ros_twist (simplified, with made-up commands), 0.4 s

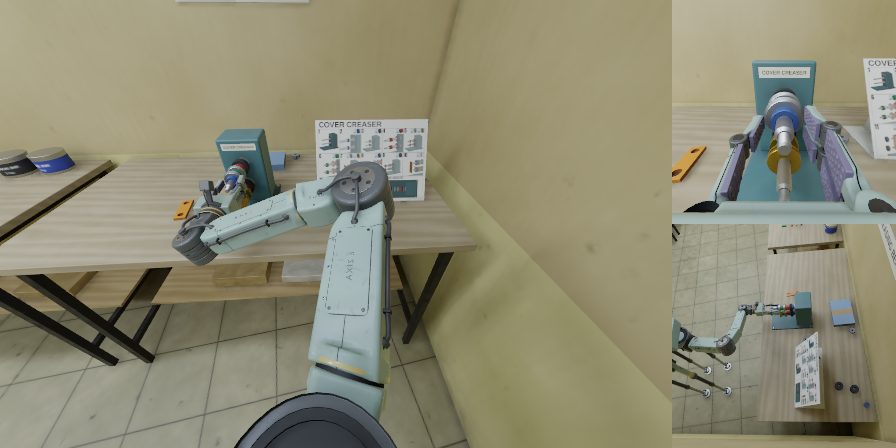R 869 170 167, 99 -13 0, -13 -99 0, 50. Base. Head -12 40. Camera 239 -17 504, 75 -15 -64, -20 -98 0

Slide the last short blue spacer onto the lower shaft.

twist: {linear: {x: -0.052, y: 0.009, z: -0.002}, angular: {x: 0.00, y: 0.00, z: 0.00}}
gripper: {position: 0.050}
cmd_vel: {linear: {x: 0.000, y: 0.000}, angular: {z: 0.000}}
head: {pan: 0.00, tilt: 0.00}
